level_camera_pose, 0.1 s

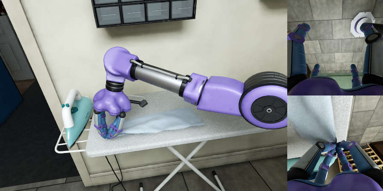R -166 438 463, -27 95 -15, -63 -29 -72, 0, tips 0 -9 178, 14 4 178, 1 10 180, -9 1 181. L -191 277 -96, 0 100 0, 65 0 76, 195, tips 0 110 179, 110 0 179, 0 -110 179, -110 0 179. Camera 1357, -4 52 85, 100 7 0
R458610366473595485437471428000t500500500i500500500m500500500r500500500 L452569226500600500565500576195t500500500i500500500m500500500r500500500

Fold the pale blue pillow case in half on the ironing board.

R461602369470595488424469443000t500517489i475496483m499470479r530499478
